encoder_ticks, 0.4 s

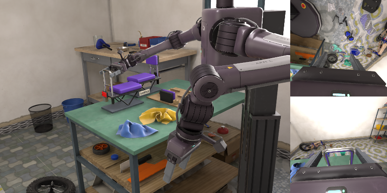R joints 59 61 -80 39 -2 64 -110, 657 -491 244, 70 67 -24, 69 -73 0, 110. L joints 99 125 -108 123 -69 -1 52, 274 463 181, 26 -14 -95, 56 83 3, 74. Torso joints 756. Base. Camera 296 1130 630, 8 -95 -32, -100 -6 -5
2715,2737,1141,2491,2031,2777,791,110,3177,3475,817,3447,1264,2035,2638,74,756,0,0,2048

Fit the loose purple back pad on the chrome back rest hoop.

2718,2738,1139,2490,2029,2778,792,110,3177,3476,817,3448,1263,2035,2638,74,756,0,0,2048
